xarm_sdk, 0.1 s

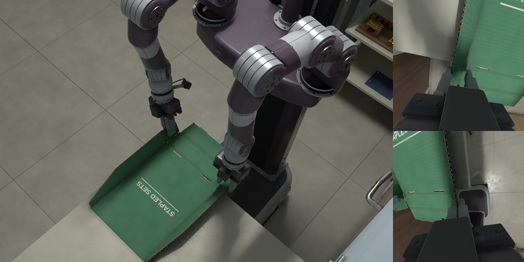R 331 -122 892, 15 35 -93, -1 -94 -35, 7. L 360 133 901, 7 0 -100, -1 -100 0, 34. Base. Camera 964 441 2192, -44 -32 -84, -65 76 5
right.set_servo_cartesian([331.4, -121.8, 892.5, -159.3, -7.9, -3.7])
right.set_gripper_position(60)
left.set_servo_cartesian([360.1, 133.3, 901.1, 180.0, -4.1, -0.5])
left.set_gripper_position(303)
base.move(0.0, 0.0, 0.0)

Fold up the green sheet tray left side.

right.set_servo_cartesian([330.7, -122.1, 891.9, -159.8, -7.4, -3.4])
right.set_gripper_position(33)
left.set_servo_cartesian([377.6, 134.9, 903.4, 180.1, -2.0, -0.5])
base.move(0.1, 0.0, 0.0)
